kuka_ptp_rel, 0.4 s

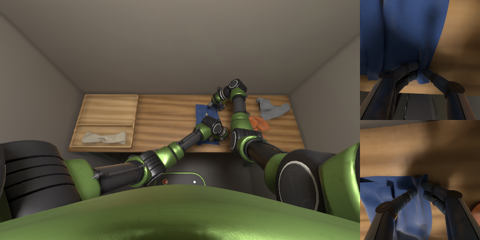R joints 9 22 57 40 -88 76, 578 -232 17, 0 0 -100, 0 -100 0, 9, tips 0 -14 145, 12 12 146, -12 13 146. L joints -52 15 68 31 -54 127, 365 -217 17, 0 1 -100, -5 -100 -1, 8, tips 0 14 145, 12 -11 147, -12 -11 146. Torso joints 795. Base. Head 0 66. Camera 92 -1 918, 41 0 -91, 0 -100 0

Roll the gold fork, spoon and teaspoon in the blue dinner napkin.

R: GRIP(0.0)
R: SET_thumb({thumb_x 0.0, thumb_y 4.5, thumb_z -0.1})
R: SET_index({index_x 0.0, index_y -5.5, index_z 0.0})
R: SET_middle({middle_x 0.0, middle_y -5.4, middle_z 0.1})
L: GRIP(0.0)
L: SET_thumb({thumb_x 0.0, thumb_y -4.9, thumb_z 0.3})
L: SET_index({index_x 0.0, index_y 5.3, index_z 0.1})
L: SET_middle({middle_x 0.0, middle_y 6.3, middle_z 0.0})
